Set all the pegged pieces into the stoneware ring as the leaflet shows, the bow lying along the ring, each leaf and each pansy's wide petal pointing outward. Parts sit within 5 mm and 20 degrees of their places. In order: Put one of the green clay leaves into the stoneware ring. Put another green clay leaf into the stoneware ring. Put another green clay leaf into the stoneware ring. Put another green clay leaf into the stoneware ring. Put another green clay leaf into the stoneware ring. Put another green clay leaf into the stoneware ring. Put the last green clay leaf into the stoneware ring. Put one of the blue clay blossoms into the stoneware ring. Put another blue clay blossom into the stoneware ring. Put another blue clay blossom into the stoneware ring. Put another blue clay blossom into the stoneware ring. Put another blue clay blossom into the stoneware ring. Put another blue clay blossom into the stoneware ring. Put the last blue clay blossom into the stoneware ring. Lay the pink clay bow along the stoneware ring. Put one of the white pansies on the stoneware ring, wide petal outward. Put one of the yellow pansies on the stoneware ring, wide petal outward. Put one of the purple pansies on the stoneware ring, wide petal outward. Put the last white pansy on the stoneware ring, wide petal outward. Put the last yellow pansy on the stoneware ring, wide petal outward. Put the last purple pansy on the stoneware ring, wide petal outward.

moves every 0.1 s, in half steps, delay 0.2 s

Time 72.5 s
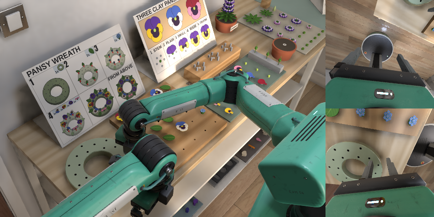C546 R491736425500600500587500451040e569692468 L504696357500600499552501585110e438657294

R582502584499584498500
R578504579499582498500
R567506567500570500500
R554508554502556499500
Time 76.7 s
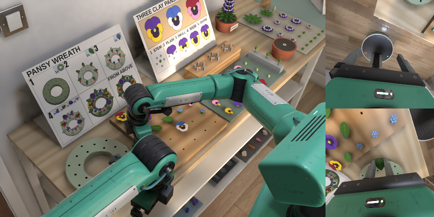C546 R489732434500600500542500409025e573692469 L504696357500600499552501585110e438657295

R402496428501462502500
R402496428501462502500
R405498432501464502500
R414502440499468503500
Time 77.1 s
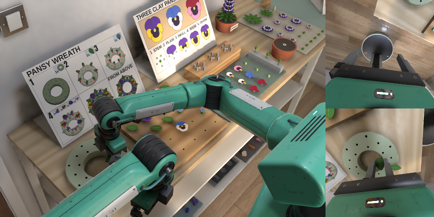C546 R468733419501600500565500424025e550692459 L503696357500600499552501585110e438656295

R429506449499472503500
R449518463499480503500
R467526476501486502500
R484528489
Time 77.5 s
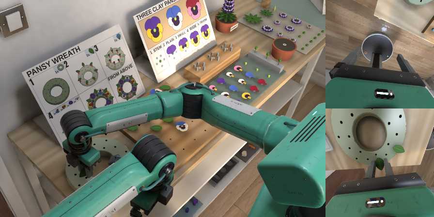C546 R450733406501600500581500442025e533689446 L503696357500600499552501585110e438656295

R495522496
R502512499498500501500
hold
hold
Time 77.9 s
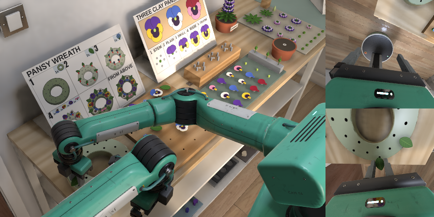C546 R445739403500600501585500447025e529690442 L503696357500600499552501585110e438656295

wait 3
R503500501
hold
R503498501
hold
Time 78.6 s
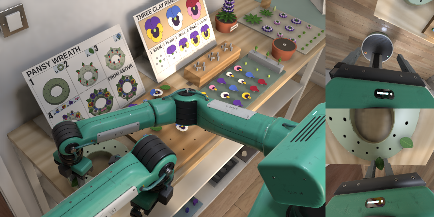C546 R445740403500600500585500447025e529691442 L503696357500600499552501585110e438656295

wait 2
R502500499
R503502498
R503506498
R502508499
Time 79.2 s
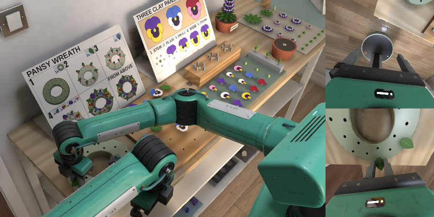C546 R445740403500600500585500447025e529691442 L503696357500600499552501585110e438656295

R502510499
R502510499
R503510501
R503510501
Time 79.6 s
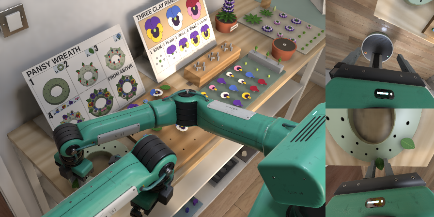C546 R446742403500600500585500447025e530692442 L503696357500600499552501585110e438656295

R502510499
R502510499
R502508499
R503504501
